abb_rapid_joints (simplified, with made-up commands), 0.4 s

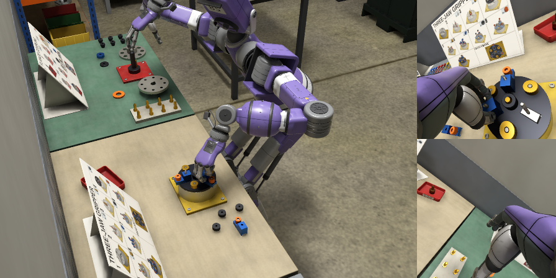R joints 132 48 -52 125 -94 114 -109, 422 -156 332, 0 0 -100, 100 0 0, 96, tips 15 -12 123, 21 106 124, 4 106 125, -13 107 122. L joints 140 95 -109 132 54 -76 69, 426 393 104, 0 0 -100, -88 -47 0, 17, tips 15 -31 124, 25 -63 125, 7 -63 125, -10 -43 56. Torso joints 363. Base. Camera 888 1447 1211, -32 -70 -64, -90 43 -2
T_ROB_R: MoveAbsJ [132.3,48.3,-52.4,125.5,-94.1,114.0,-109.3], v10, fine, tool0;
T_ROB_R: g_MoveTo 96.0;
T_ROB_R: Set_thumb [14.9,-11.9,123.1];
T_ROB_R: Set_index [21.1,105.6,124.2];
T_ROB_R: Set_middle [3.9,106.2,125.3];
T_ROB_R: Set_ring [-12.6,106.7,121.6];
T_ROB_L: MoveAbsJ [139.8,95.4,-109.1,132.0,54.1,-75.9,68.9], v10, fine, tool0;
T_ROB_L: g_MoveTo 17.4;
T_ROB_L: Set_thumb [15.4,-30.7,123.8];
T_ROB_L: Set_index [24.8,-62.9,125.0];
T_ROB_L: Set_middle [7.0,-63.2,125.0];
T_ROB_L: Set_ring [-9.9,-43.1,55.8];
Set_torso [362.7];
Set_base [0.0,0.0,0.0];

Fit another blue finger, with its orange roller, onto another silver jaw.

T_ROB_R: MoveAbsJ [132.3,48.3,-52.4,125.4,-94.2,114.0,-109.4], v10, fine, tool0;
T_ROB_L: MoveAbsJ [139.0,95.3,-109.1,131.8,53.8,-74.8,68.3], v10, fine, tool0;
T_ROB_L: g_MoveTo 2.7;
T_ROB_L: Set_thumb [18.3,-54.4,114.9];
T_ROB_L: Set_index [22.1,-52.0,121.5];
T_ROB_L: Set_middle [5.9,-51.3,120.0];
T_ROB_L: Set_ring [-9.9,-43.2,55.8];
Set_base [-0.1,0.0,0.0];
